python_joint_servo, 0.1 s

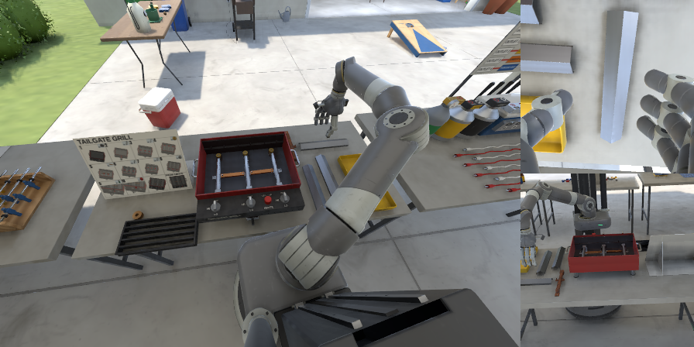R joints 64 61 64 65 -83 99 -32, 625 -384 161, -1 1 -100, 99 -12 -1, 77, tips 0 -52 176, 30 49 178, 0 49 178, -30 49 178. Torso joints 655. Base. Head -15 55. Camera 10 138 774, 55 -15 -82, -26 -97 0
arm.servo_j([1.114, 1.070, 1.116, 1.134, -1.448, 1.730, -0.557])
arm.gripper.move(0.077)
arm.move_thumb(0.000, -0.052, 0.176)
arm.move_index(0.030, 0.049, 0.178)
arm.move_middle(0.000, 0.049, 0.178)
arm.move_ring(-0.030, 0.049, 0.178)
torso.move(0.655)
base.move(0.000, 0.000, 0.000)
head.move(-0.263, 0.960)

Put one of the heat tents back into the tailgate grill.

arm.servo_j([1.099, 1.131, 1.107, 1.070, -1.486, 1.715, -0.582])
arm.gripper.move(0.071)
arm.move_thumb(0.000, -0.049, 0.176)
arm.move_index(0.030, 0.046, 0.178)
arm.move_middle(0.000, 0.047, 0.178)
arm.move_ring(-0.030, 0.047, 0.178)
base.move(0.000, 0.000, -0.001)
head.move(-0.265, 0.959)
